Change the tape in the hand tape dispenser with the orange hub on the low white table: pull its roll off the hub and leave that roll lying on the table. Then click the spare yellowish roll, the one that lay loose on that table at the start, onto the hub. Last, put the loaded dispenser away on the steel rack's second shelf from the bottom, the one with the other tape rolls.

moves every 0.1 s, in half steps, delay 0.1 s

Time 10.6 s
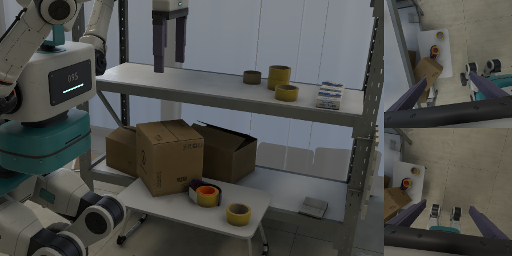C521 R491567537500600500465500406128e425525511 L488569634500600500465500406128e428527672

hold
R503506501502498496500 L498510504500498500500e502510511
R505518504507496491492 L495528508500492500500e508526528
R506530510511492484500e466478443 L491550517500486500500e503538540
R508542514516490476487e461484416 L487574524500482500496e489544544
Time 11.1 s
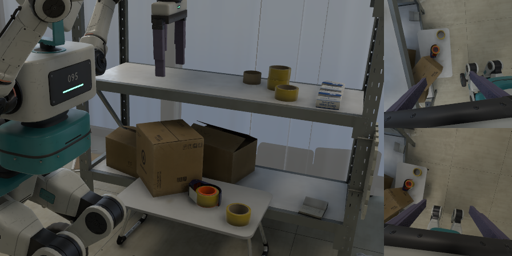C521 R491570538505600504467505406128e423524508 L487573636500600500469500405128e428530675

R508546516520488472500e462492409 L484586528500478500500
R509548518522486471495e462498418 L486588527500476500495
R508548516520486472500 L490588527500476500500
R509548515520486472494 L495588526500478500500
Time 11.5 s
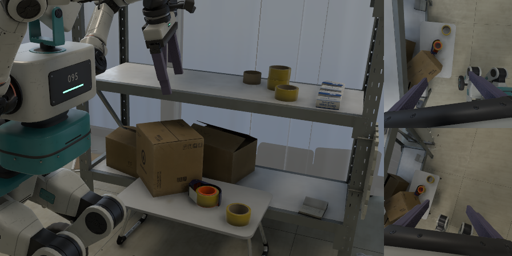C521 R493579541522596518478523405110e415521490 L484590641500600500483500401123e425540685

R508546516521486473500 L502588522500478500500
R508546516521486473495 L510588517501476502497
R508546516520488472500 L518586515503476501500
R508546516520488472495e488520456 L526586512502478499500e518506503
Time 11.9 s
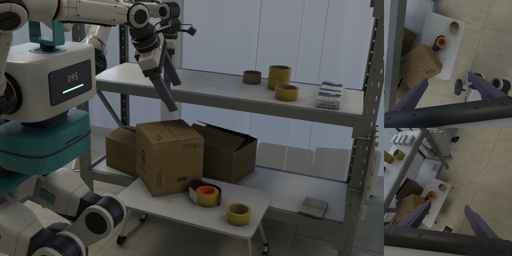C521 R495591545541583537497542409099e410525475 L485613646500600500504500400120e424548690

R506544517520486472500 L532584511499478498500
R507544515519486473495 L537584508499478498497
R507544515519486473500 L544584507502478499500
R506542517520486472495 L545584506502478499500
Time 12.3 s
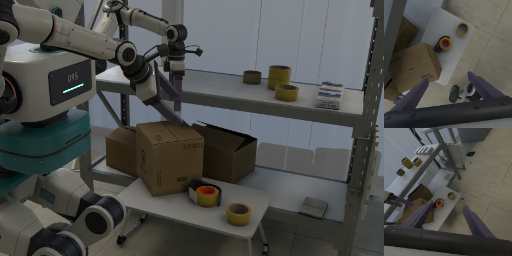C521 R496601549552566554516554417089e409531466 L492632649499600500521500402117e430551691

R505542516521488473500 L544584504499478498500
R502542515521488473494 L545584506499478498497
R502542515520486472500e539554479 L545584506502478499500
R504540514520486472495e544576472 L545584506502478499500
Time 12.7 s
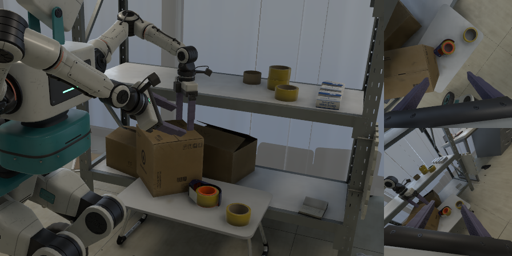C521 R497611552558545568537561429078e414538461 L502651650499600500538500407114e443561692

R504540514520488472500e542594465 L545584506501478497500
R502540515520488472495e534616459 L545584506501478497497
R501542513520488472500e524636458 L545586506501478497500e512662493
R502542511520488472495e516636469 L545586506501476497500
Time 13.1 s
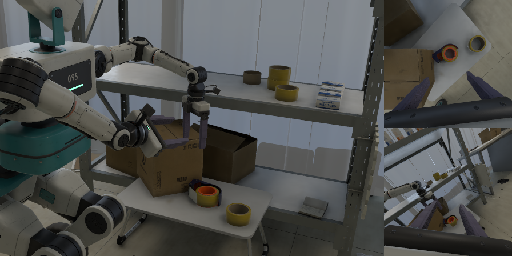C521 R498620556557520579557560444068e423559454 L512670651499600500553500415111e451586693

R501542509521486473500e513626487 L547582505502478499500
R498544513521486473494e513616502 L543586505502478499496e513554478
R497544514519486473500e517600518 L540586504501480497500e517570462
R496542512520488472495e519592528 L538584505501482497500
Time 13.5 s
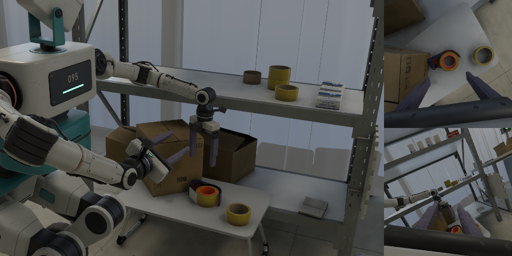C521 R498630558550495586574554460057e426587450 L521690653500600500567500426107e455609687

R497544511520488472500e520588537 L524592504500488500500
R496544509519488473500e525584550 L516588504502494499497
R496536509516488476500e521568550 L508576502
R497528507513492483500e513552541 L503556501
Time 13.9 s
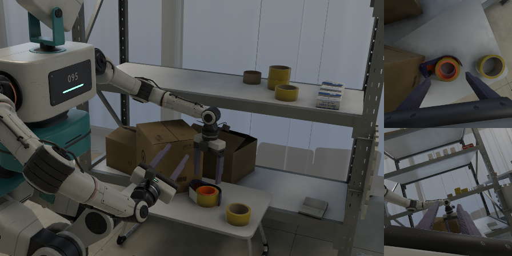C521 R497640561538473588587542475052e431606459 L526710653499600500573501431104e457624678

R498516504508496490500e509530527 L503532501
R499506503502498496497
L500500500
L500500500
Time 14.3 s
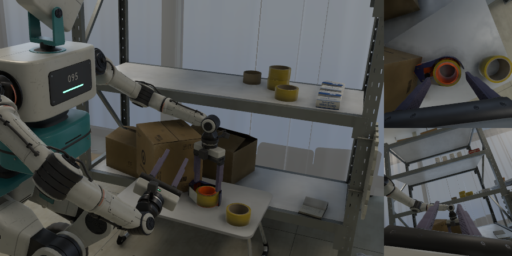C521 R496642561533466588591537481052e434614465 L526716653499600500573500431104e457628675

hold
hold
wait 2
L499506498
L496514498
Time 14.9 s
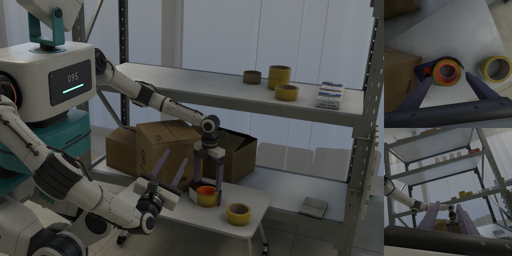C521 R496642561533466588591537480049e434614465 L526716653500600500573500431104e457628675

L495526496500498500500
L495534496
L496538498
L498536501
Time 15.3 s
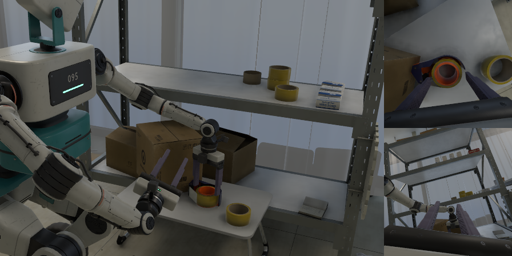C521 R496642561533466588591537480049e434614465 L525721652500600500573500432104e457630673

L502526499
L502516499500500500460
L501508502499500498460
L500504500499500498460
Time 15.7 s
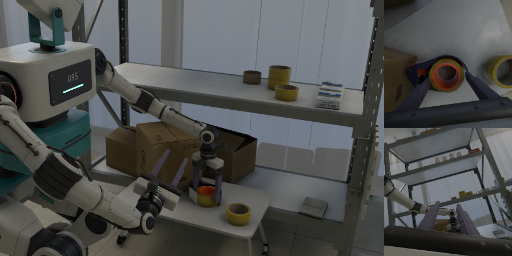C521 R496642561533466588591537480049e434614465 L525727652499600500573501432104e458633670

hold
L500500500500500500490
L500500500500500500490
L500500500502500499490
hold
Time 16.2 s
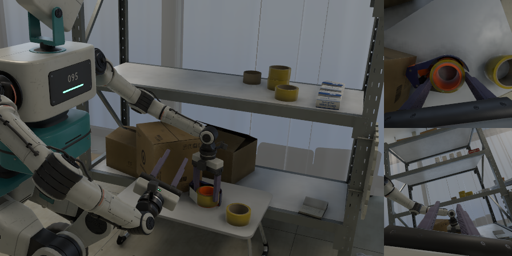C521 R496642561533466588591537480049e434614465 L525728652500600500573500432094e457633670

hold
hold
hold
L504480491
L507456480500500500500
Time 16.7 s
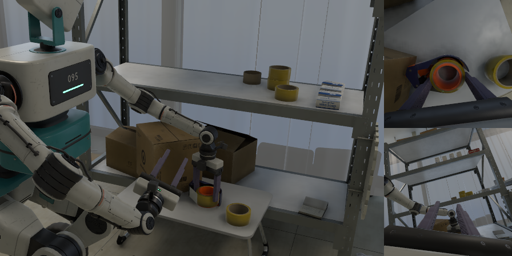C521 R496642561533466588591537480049e434614465 L525727652500600500573500432094e457633671

L508430470497500502500
L502412457492502502500
L490408445481504504500
L476412440472506508500
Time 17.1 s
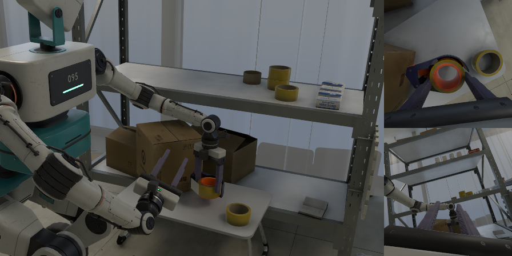C521 R496642561533466588591537480049e434614465 L526711644500600496572497431094e458629674

L466416436466506509500
L463414434464508510500e489474525
L463414434464508510500e492478521
L464414433464508510500e490484515
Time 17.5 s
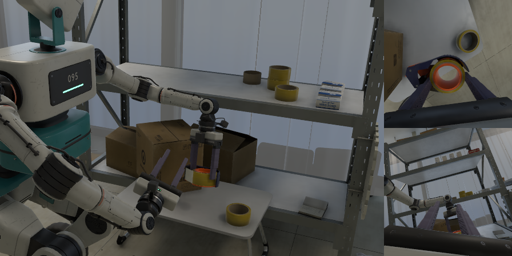C521 R496642561533466588591537480049e434614465 L520694631494596474570485430094e455624679

L463414434462508511500
L463412434462506511500
L463412434463506508500
L463410434463508508500
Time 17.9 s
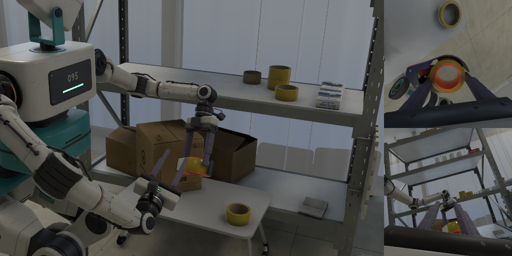C521 R496642561533466588591537480049e434614465 L511673615485583446568469433094e453621682

L462410437464508510500
L462410437464508510500
L462410437463508508500
L463410438463508508500
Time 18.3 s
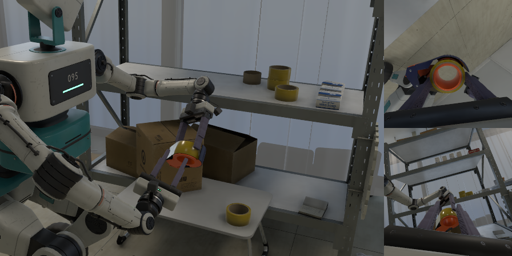C521 R496642561533466588591537480049e434614465 L502653600476564427566456439094e452623682

L464410440464506510500
L466414439464506510500
L466434439470506509500
L468460440480504505500
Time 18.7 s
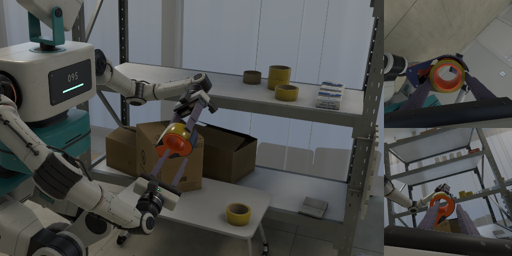C521 R496642561533466588591537480049e434614465 L494634587469541414566445450094e452628679

L476486449489502502500
L486502464
L493506481
hold
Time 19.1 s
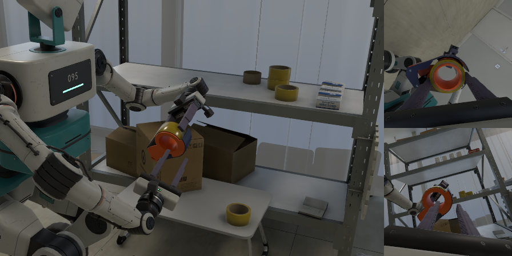C521 R496642561533466588591537480049e434614465 L490631577467535412566443452094e452632675

hold
hold
R504496507
R509494518
R513488530
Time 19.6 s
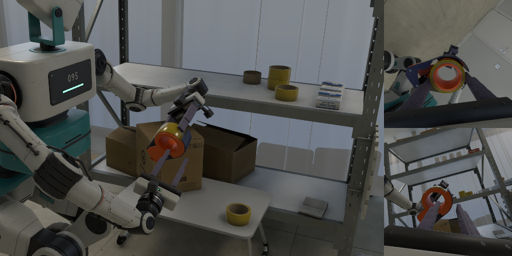C521 R497642562533466588591537480049e434614466 L490631576467535412566442452094e452633674

R516486539502500499494
R518484543
R516484542500502500493
R511486531
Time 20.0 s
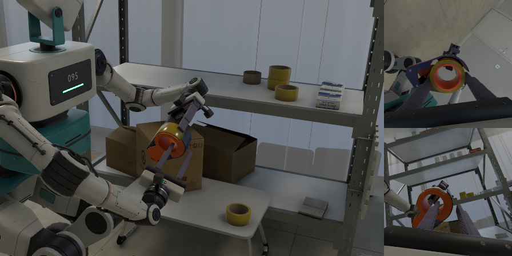C521 R500639570532465588591536481044e437614471 L490631576467535412566443452094e452633674

R508492521500500500460
R506496510500500500460
R501498506500500500490
R500498504500500500490
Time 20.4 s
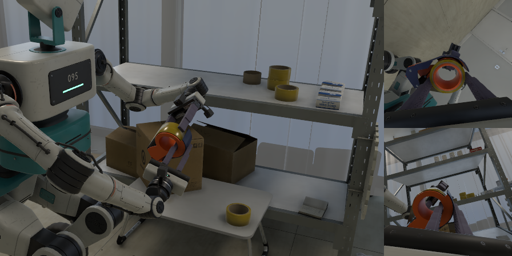C521 R502637575533465588591536480029e438614473 L490631577468535412567443453094e452632675

R500498504498500501490
hold
hold
R500498504501500502500
hold
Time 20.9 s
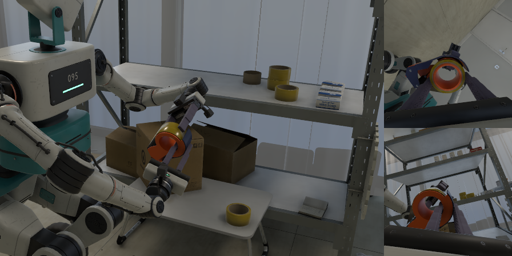C521 R502637575533465588591536480029e438614473 L490631577468535412567443453094e452632675

hold
L498498501
L501496506
L507492519
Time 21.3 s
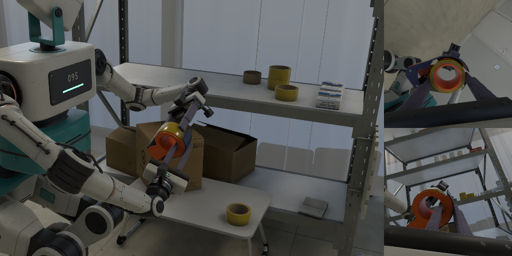C521 R502637575533465588591536480028e438615473 L490631577467535412567443452094e452632675

L512486532
R500500496 L518480550
L521478558
L518480550
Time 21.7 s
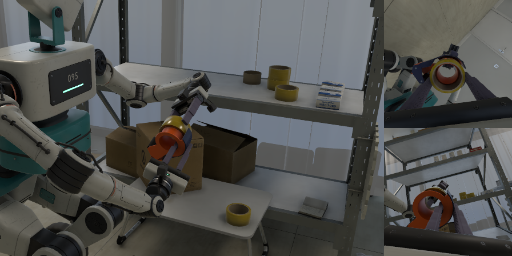C521 R502637575533465588591537480028e438614473 L493628586467535412567442452094e452630677

L513486537
L507492519
hold
hold
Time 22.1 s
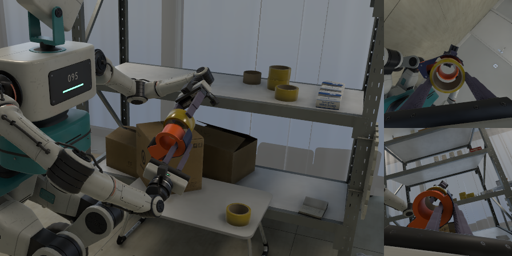C521 R502637575533465588591536480028e438614473 L495625592467535412566442452094e452627679

L506518510505500497500
L513540522513500495500
L522566536524500493500
L528586546531500489500
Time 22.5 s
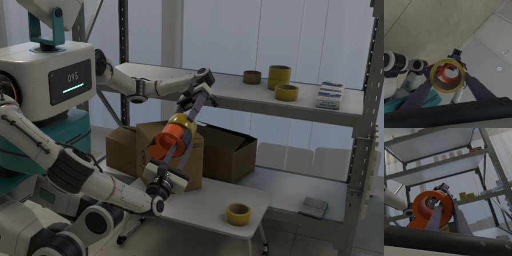C521 R502637575533465588591536480028e438614473 L497631596468541415565444448094e452626680

L529592553532500488500
L530594554534500487500
L531594556534500487500
L531592556534500487500
